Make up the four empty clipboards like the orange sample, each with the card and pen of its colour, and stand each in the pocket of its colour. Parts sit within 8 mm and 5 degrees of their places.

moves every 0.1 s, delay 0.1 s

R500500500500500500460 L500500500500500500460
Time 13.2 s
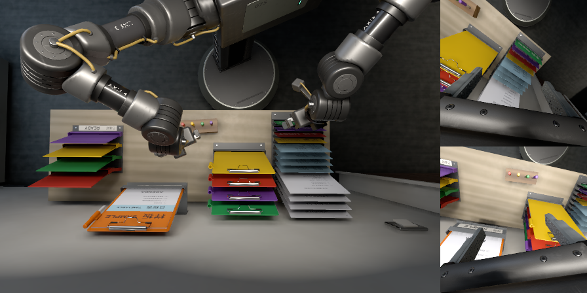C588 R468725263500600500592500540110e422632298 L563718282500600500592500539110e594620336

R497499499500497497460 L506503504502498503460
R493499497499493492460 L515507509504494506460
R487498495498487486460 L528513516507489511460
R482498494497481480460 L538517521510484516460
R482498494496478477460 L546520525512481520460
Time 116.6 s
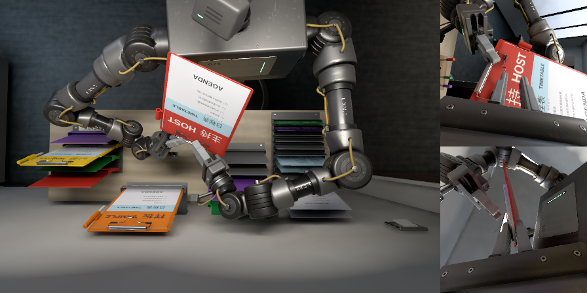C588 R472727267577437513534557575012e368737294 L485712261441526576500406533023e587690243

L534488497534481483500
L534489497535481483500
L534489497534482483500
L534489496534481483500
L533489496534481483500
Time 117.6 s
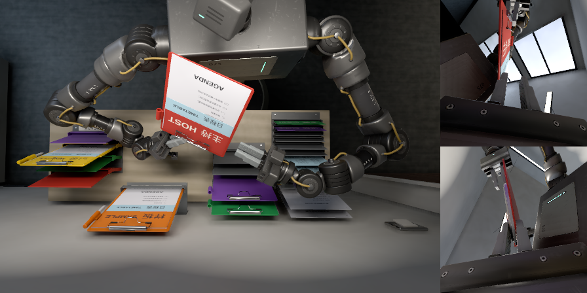C588 R472727268577437513534557574012e368737294 L514703259409502542466438430023e631723263

L501503524506498498500e509507510
L496504525
L490503519500500500500
L484501513
L480500510
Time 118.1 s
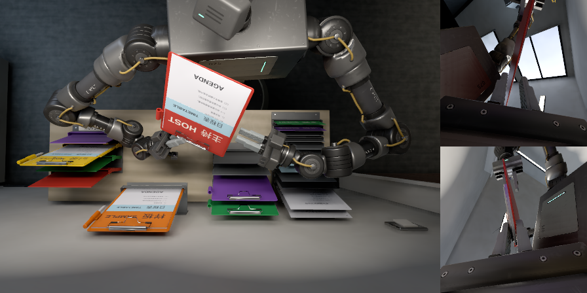C588 R472727268577437513534557574012e368737294 L510704270409502540466442426023e631726265

L479500509
L481501509
L484500508500500500478
L491500505
hold
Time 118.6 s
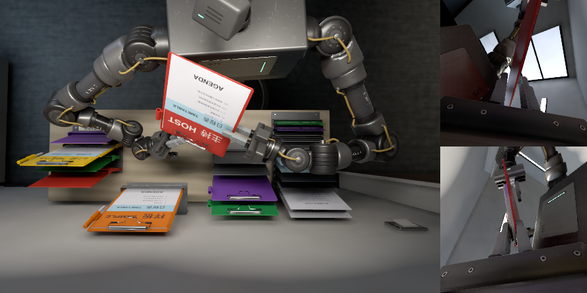C588 R472727268577437513534557574012e368737294 L502704273409502541466442426013e624728260

L500500500
hold
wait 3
R500499500500500500514
hold
hold
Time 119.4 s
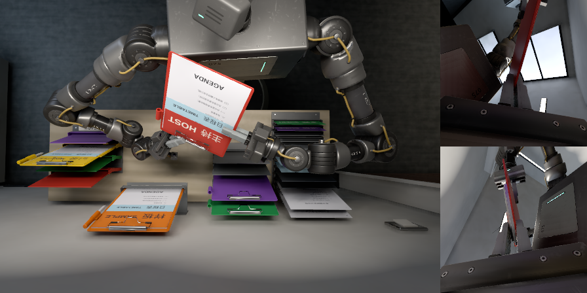C588 R472727268577438514534558574016e368737294 L502704273408502540466442426003e624728260

hold
hold
hold
R494504500
R483512500
R473518500
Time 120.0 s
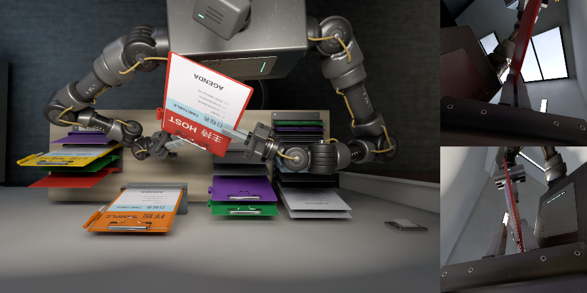C588 R470728267577437514534558574026e367737295 L502704273409503540465442426003e624727260

R468521500501500501500
R472521502503499505500
R482519505505497511500
R492516509509495518500
R499517513512493525500
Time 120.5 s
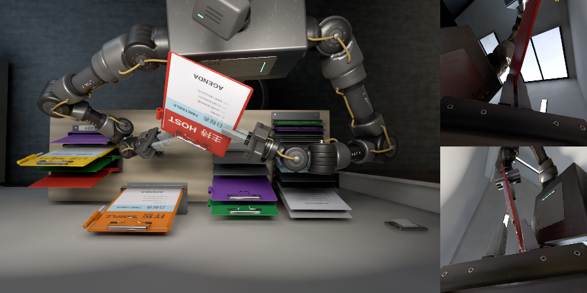C588 R458739269584448512523556580026e361730303 L502704273409503540465442426003e624727260

R501519517515491531500 L499501496497500502500
R500523520516490535500 L495504487492499505500
R500526521515490538496 L490508476484497508500
R501528521512489540500 L487512467478496510500
R502531520508487541500 L487514463473496511500
